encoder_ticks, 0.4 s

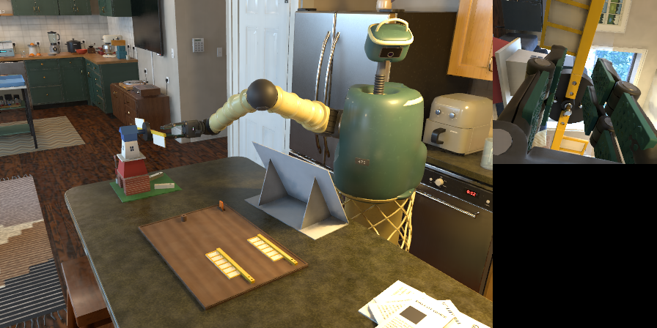R joints 114 6 -73 125 -12 94 -16, 534 -796 271, 87 -50 2, -12 -17 98, 28. Torso joints 653. Base. Camera 1878 413 797, -80 -48 -36, -51 86 0
3347,2112,1212,3468,1915,3121,1861,28,653,0,0,2048

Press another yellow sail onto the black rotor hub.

3445,1967,1287,3562,1823,2965,2024,28,653,0,0,2048
